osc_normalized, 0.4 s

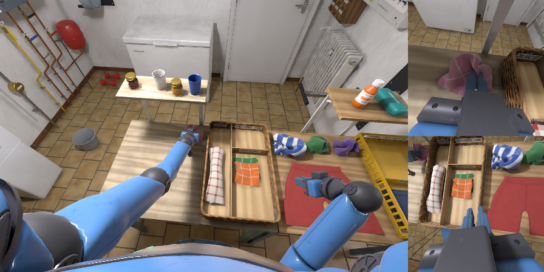R 388 -328 284, 50 18 -85, 27 -96 -5, 13. L 734 134 59, 77 -6 -64, -7 -100 0, 6. Base. Head 6 54. Camera 103 7 918, 58 6 -81, 10 -99 0

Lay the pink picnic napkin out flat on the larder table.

[0.018, 0.048, -0.019, 0.033, -0.047, 0.066, 0.27, -0.068, 0.017, 0.066, 0.000, 0.000, 0.000, 0.88, 0.000, 0.000, 0.000, 0.000, 0.000]
